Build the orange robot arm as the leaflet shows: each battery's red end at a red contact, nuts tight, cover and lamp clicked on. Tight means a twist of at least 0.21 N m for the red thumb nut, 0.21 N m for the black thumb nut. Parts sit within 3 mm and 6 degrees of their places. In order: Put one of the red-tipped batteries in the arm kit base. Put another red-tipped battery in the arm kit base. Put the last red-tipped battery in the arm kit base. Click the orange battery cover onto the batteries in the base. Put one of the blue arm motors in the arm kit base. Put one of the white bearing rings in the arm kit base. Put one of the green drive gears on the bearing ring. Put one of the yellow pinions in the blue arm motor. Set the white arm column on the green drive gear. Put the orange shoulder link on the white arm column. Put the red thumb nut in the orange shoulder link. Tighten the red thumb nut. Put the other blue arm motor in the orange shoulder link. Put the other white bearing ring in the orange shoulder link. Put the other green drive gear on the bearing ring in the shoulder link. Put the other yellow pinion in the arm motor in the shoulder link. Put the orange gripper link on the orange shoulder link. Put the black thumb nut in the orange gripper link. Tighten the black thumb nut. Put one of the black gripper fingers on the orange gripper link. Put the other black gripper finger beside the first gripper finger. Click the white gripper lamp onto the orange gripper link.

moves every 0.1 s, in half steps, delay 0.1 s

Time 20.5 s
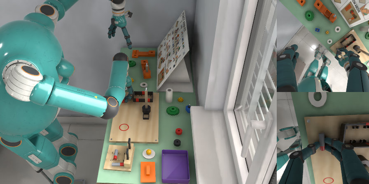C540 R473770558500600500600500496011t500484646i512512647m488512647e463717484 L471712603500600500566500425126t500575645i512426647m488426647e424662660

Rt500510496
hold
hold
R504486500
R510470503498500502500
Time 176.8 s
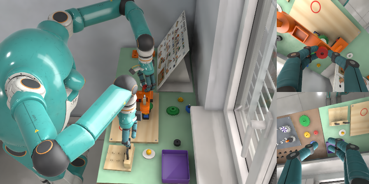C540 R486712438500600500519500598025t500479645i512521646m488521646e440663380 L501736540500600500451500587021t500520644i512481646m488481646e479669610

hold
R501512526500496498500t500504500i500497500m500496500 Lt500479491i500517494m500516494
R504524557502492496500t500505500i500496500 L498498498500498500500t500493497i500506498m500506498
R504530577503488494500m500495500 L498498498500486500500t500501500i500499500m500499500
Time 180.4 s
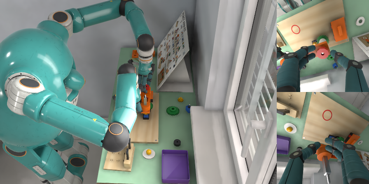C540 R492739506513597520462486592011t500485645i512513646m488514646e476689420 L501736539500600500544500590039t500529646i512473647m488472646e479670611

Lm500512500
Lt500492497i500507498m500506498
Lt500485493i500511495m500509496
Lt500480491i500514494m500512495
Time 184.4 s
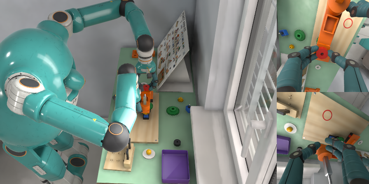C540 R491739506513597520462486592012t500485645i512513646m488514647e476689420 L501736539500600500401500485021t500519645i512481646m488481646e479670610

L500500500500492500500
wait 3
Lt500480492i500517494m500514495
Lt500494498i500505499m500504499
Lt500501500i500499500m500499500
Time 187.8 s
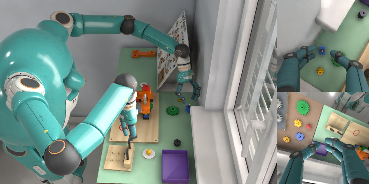C540 R486715446501600502465499594011t500485645i512513646m488514647e445665382 L553759542517591463410499456039t500528645i512472647m488473646e480691602

R498486466498500502500
R498492484
hold
R502500500
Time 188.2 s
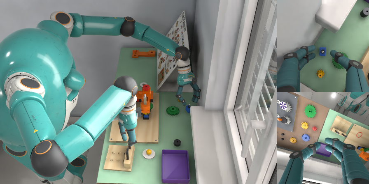C540 R486712438500600501465499594011t500485645i512513646m488514647e440662379 L553762542517591463410500456039t500528645i512472647m488473646e480692601

hold
hold
L500502500i500501500
L500516502t500498500i500502500m500501500
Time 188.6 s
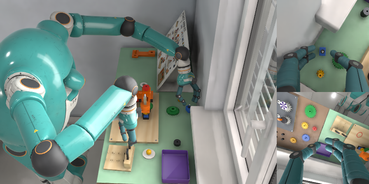C540 R486712438500600500465500594011t500485645i512513646m488514647e440663380 L553762542518591463410500456039t500528645i512472647m488473646e480692601

L502532502t500494499i500505499m500504499
L502536500t500498500i500502500m500501500
L504530498t500501500i500499500
L502522498i500498500
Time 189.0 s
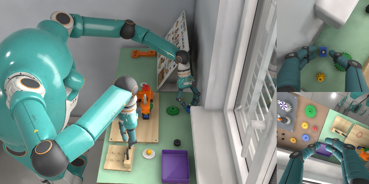C540 R486712438500600500465500594011t500485645i512513646m488514647e440663380 L554768542517591463410499456033t500525645i512475646m488474646e480695599

L500516500i500499500
L500512502
L500508500
L500504498
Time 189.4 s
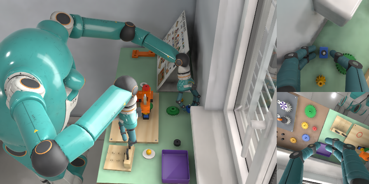C540 R486712438500600500465500594011t500485645i512513646m488514647e440663380 L554771542517591463410500456036t500527645i512474646m488474646e480697598

hold
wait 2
Lt500493500i500508500m500508500
L498500500t500489500i500512500m500511500
Lt500489500i500511500m500511500
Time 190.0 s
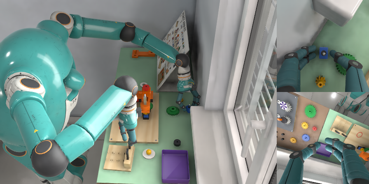C540 R486712438500600500465500594011t500485645i512513646m488514647e440663380 L554771542518591463410500456034t500526645i512475647m488475646e480698597

Lt500497499i500503499m500502499
Lt500489495i500509496m500509496
Lt500478489i500517492m500517493
Lt500473486i500521490m500521491
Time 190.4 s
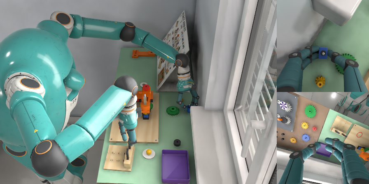C540 R486712438500600500465500594011t500485645i512513646m488514647e440663380 L554771542518591463410500456018t500518645i512483646m488483646e480698597

Li500521491
hold
Lm500521491
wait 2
L498484500
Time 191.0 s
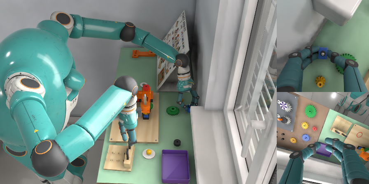C540 R486712438500600500465500594011t500485645i512513646m488514647e440663380 L554771542518591463410500456016t500517644i512484645m488484645e480698597

L494464499
L480440496502504500500
L461428490502510504500
L442426482501516506500
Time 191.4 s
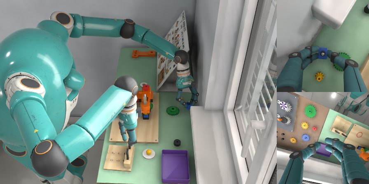C540 R486712438500600500465500594011t500485645i512513646m488514647e440663380 L552764541517592464410500457016t500517644i512484645m488484645e480694601

L424436474503522508500
L415440467503526508500
L413442465503526508500
L413444465505528509500
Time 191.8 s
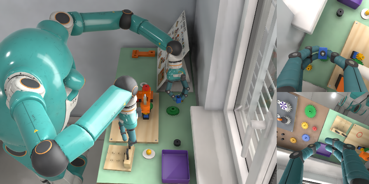C540 R486712438500600500465500594011t500485645i512513646m488514647e440663380 L536750536507593464404496471016t500517644i512484645m488484645e478686608

L415444465505528511500
L415446465505528511500
L415448465505526509500
L425454468505520507500
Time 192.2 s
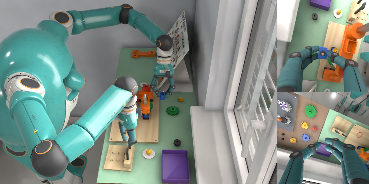C540 R486712438500600500465500594011t500485645i512513646m488514647e440663380 L518738528495594467401491491016t500517644i512484645m488484645e479679609

L437466473504514504500
L452484479502508502500e505486494
L467500484500504502500
L483504492500502502500
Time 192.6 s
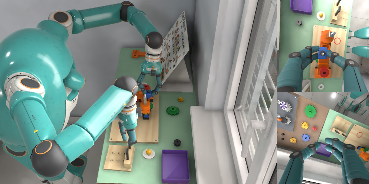C540 R486712438500600500465500594011t500485645i512513646m488514647e440663380 L503731522489595471401489501016t500517644i512484645m488484645e480675608

hold
hold
hold
hold
L502502500
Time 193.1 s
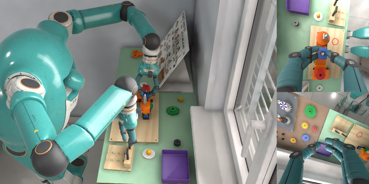C540 R486712438500600500465500594011t500485645i512513646m488514647e440663380 L501731521488595471401488502016t500517644i512484645m488484645e480676608

L502504502
L500508502
L498510500
L498510500
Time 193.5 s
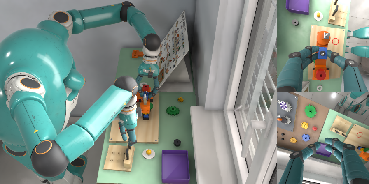C540 R486712438500600500465500594011t500485645i512513646m488514647e440663380 L501732521488595471401488502016t500517644i512484645m488484645e480676608

L500508500
L502506498
L505506494498500498500
L502504498493500491500
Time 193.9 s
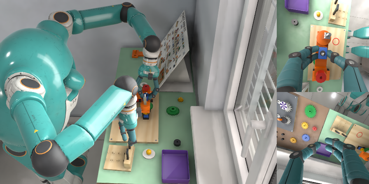C540 R486712438500600500465500594011t500485645i512513646m488514647e440663380 L501734521488595471401488502016t500517644i512484645m488484645e480677608

L496504502488502485500
L494506503484502482500
L494506503486500484500
L496504504491500491500
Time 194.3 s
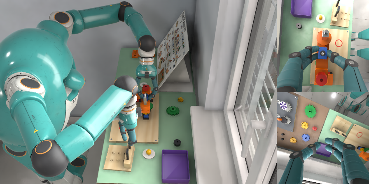C540 R486712438500600500465500594011t500485645i512513646m488514647e440663380 L501735522498593462400499504016t500517644i512484646m488484645e477678613

hold
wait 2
Lt500483492i500518493m500518493
Lt500496502i500500502m500500502
Lt500525508i500479506m500479506
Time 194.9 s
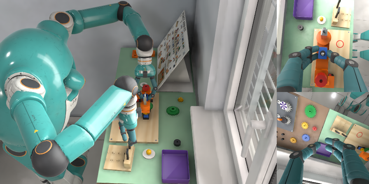C540 R486712438500600500465500594011t500485645i512513646m488514647e440663380 L501735522500592460400502504016t500517644i512484646m488484645e475679615

Lt500542506i500450503m500450503
Lt500551500i500449499m500449499
Lt500537495m500467497
Lt500521494i500482495m500482495
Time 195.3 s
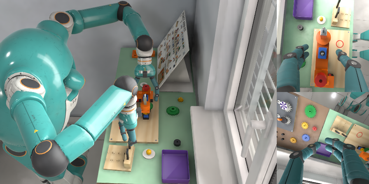C540 R486712438500600500465500594011t500485645i512513646m488514647e440663380 L500735522500592460400502504093t500554651i512444652m488444651e475679615

hold
Lt500504498m500495498
L501486508t500493499i500508499m500507499
L502462520502498500500t500488500i500512500m500512500
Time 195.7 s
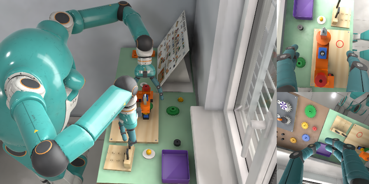C540 R486712438500600500465500594011t500485645i512513646m488514647e440663380 L501735522500592460400502504126t500574646i512426647m488427647e475679615

L501462544504496500500t500488500i500511500m500511500
L500494576508494501500t500491500i500511500m500511500
L500524595514490501500t500494500i500511500m500511500
L498538598516488502500t500495500i500511500m500511500e457484548
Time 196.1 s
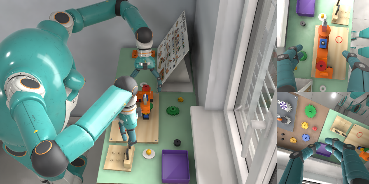C540 R486712438500600500465500594011t500485645i512513646m488514647e440663380 L501730532501593463400502501104t500561646i512440647m488440647e470674622

L500544597518486502500t500494500i500511500m500511500
L500546593518486502500t500493500i500511497m500511497
L500544591520484502500t500493500i500511493m500511493
L500546595520484502500t500492500i500512487m500512487
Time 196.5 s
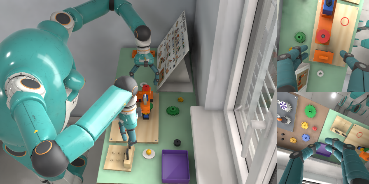C540 R486712438500600500465500594011t500485645i512513646m488514647e440663379 L500739553503597475400501491083t500554646i512454646m488454646e461672631

L502548597520484502500t500492497i500511487m500511487
L500548597520486504500t500491493i500504493m500504493
L498552594518486504500t500491490i500503495m500503495
L499558588516486504500t500489487
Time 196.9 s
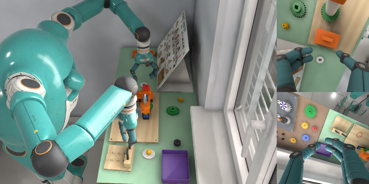C540 R486712438500600500465500594011t500485645i512513646m488514647e440663379 L500750574502599489402500480058t500544643i512468633m488468633e454672637

L498564574514490503500t500490494i500501499m500501499
L498564552510492503500t500491500i500507498m500507498e498518500
L499558530t500502501i500501500m500501500e504518496
L500546514502498500500t500501496i500499500m500499500
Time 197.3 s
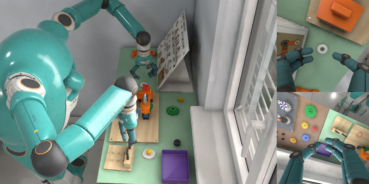C540 R486712438500600500465500594011t500485645i512513646m488514647e440663380 L499763590500600499404500472044t500531634i512470631m488470631e451675639

L497534506502500500500t500500497i500500499m500501500
Lt500499496i500498500m500498500
hold
L500500498
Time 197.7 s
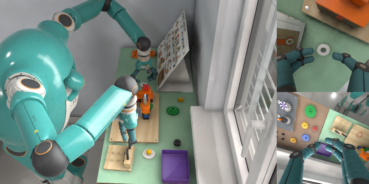C540 R486712438500600500465500594011t500485645i512513646m488514647e440663379 L499770592500600500404500471043t500531631i512471630m488471630e451677638

hold
hold
hold
L500512502
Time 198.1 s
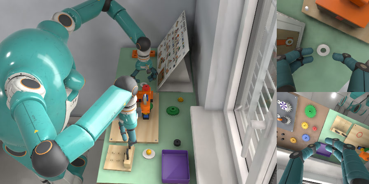C540 R486712438500600500465500594011t500485645i512513646m488514647e440663379 L499770592500600500404500471045t500531629i512470630m488469630e452678638

L500526502
L500530502
L500524502
L500518502
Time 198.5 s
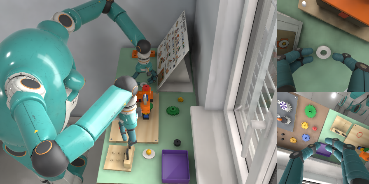C540 R486712438500600500465500594011t500485645i512513646m488514647e440663379 L499775592500600500404500471045t500531629i512470630m488469630e452680637

L500514500
L500510500
L500506502
hold
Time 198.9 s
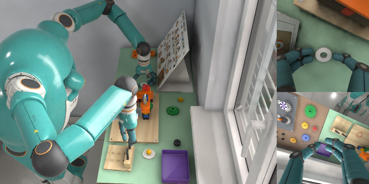C540 R486712438500600500465500594011t500485645i512513646m488514647e440663380 L499778592500600500404500471045t500531629i512470630m488469630e452682637

L500502500
hold
Li500500501
Lt500495501i500504501m500504501
Lt500494501i500511501m500511501
Lt500495500
Lt500497500i500505500m500505500
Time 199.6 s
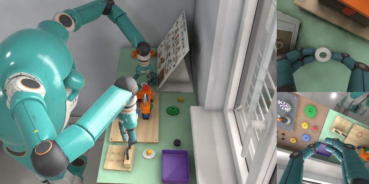C540 R486712438500600500465500594011t500485645i512513646m488514647e440663380 L499778592500600500404500471038t500528630i512473631m488473631e452682637

Lt500501499i500500499m500500499
Lt500498499i500501499m500501499
Lt500498498
L500498500t500496499i500503499m500503499
L500486500
L500468500i500504499
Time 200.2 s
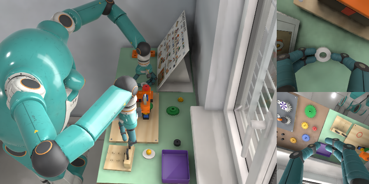C540 R486712438500600500465500594011t500485645i512513646m488514647e440663379 L499778592500600500404500471033t500527629i512477630m488477630e452682637

L500442498t500497499m500503499
L502420496
L502406496
L499400492
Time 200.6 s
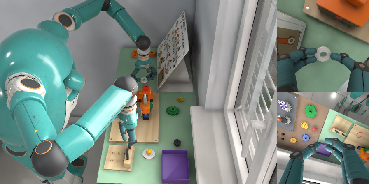C540 R486712438500600500465500594011t500485645i512513646m488514647e440663380 L499766592500600500404500471032t500527630i512478630m488478630e450676639

L499402476500502500500
L499412454
L499430432500502502500
L501452414500504502500e550500467
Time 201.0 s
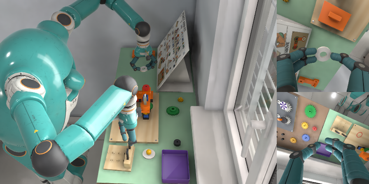C540 R486712438500600500465500594011t500485645i512513646m488514647e440663380 L499745587501600500404501472032t500527630i512478630m488478630e449667639

L502462402e563506454
L501466398500504500500e566510449
L499470399e564510445
L501468400500504500500
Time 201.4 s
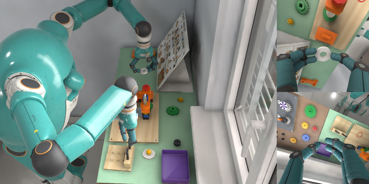C540 R486712438500600500465500594011t500485645i512513646m488514647e440663380 L500736567500600500403500474032t500527630i512478630m488478630e462668630

L501466400
L499466399500502502500
L499464399498504500500
L498466403498504500500
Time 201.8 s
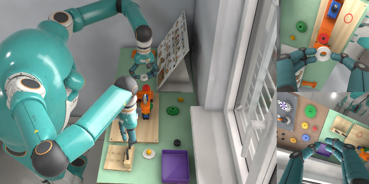C540 R486712438500600500465500594011t500485645i512513646m488514647e440663380 L500729545500600500403500476032t500527630i512478630m488478630e476669615

L498468403
L500470405500502500500
L501476416e527484420
L502484428
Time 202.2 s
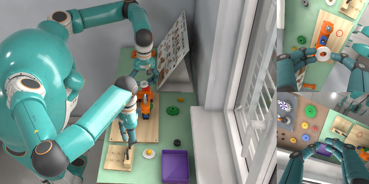C540 R486712438500600500465500594011t500485645i512513646m488514647e440663380 L500721524500600500402500479032t500527630i512478630m488478630e485668597

L502498446
L500510464
L502508482
hold
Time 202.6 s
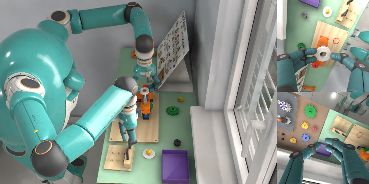C540 R486712438500600500465500594011t500485645i512513646m488514647e440663380 L500720511499600500402500479032t500527630i512478630m488478630e488667585

hold
hold
L500500500500502500500
hold
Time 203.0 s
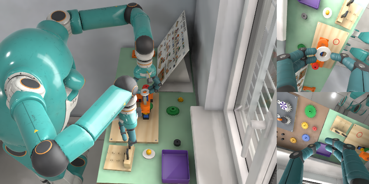C540 R486712438500600500465500594011t500485645i512513646m488514647e440663380 L500721511500600500402500479032t500527630i512478630m488478630e489667585

hold
L500510500500500504500
L500520500497500506500
L500526500
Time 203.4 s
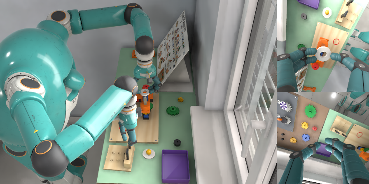C540 R486712438500600500465500594011t500485645i512513646m488514647e440663380 L500721511499600500402499480032t500527630i512478630m488478630e489668584

L502526500
L500522500
L498516500
L498518500
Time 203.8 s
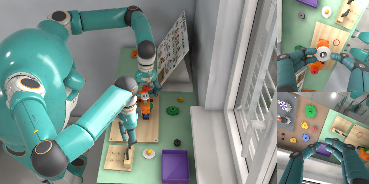C540 R486712438500600500465500594011t500485645i512513646m488514647e440663380 L500727511497600499402497480032t500527630i512478630m488478630e488671585

L500524500
L500532500
L500534500
L500530500
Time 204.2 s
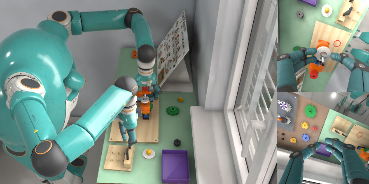C540 R486712438500600500465500594011t500485645i512513646m488514647e440663380 L500732511497600499402497480032t500527630i512478630m488478630e488674585

L500520500
L500512500
L502506500
hold
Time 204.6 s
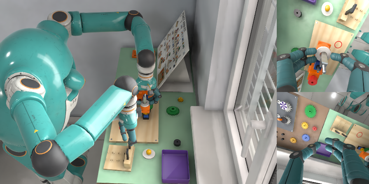C540 R486712438500600500465500594011t500485645i512513646m488514647e440663380 L500737511497600499402497480032t500527629i512478630m488478630e488676585

L500504500
hold
hold
L500500500
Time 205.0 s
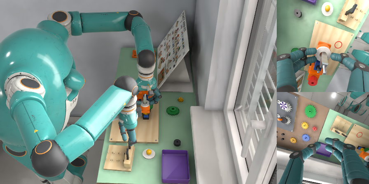C540 R486712438500600500465500594011t500485645i512513646m488514647e440663380 L500737511497600499402497480032t500527629i512478630m488478630e488677585

hold
hold
hold
L500502500m500502500
Lt500499500i500501500m500501500
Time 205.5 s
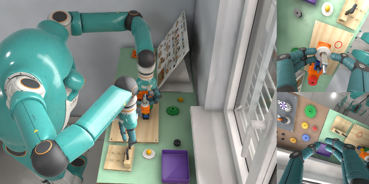C540 R486712438500600500465500594011t500485645i512513646m488514647e440663380 L500737511497600499402497480032t500527629i512478630m488478630e488677585

Lt500501500i500499500m500499500
L500498500t500502500i500498500m500498500
L502472500t500504500i500497500m500496500
L504442500t500505500i500495500m500495500
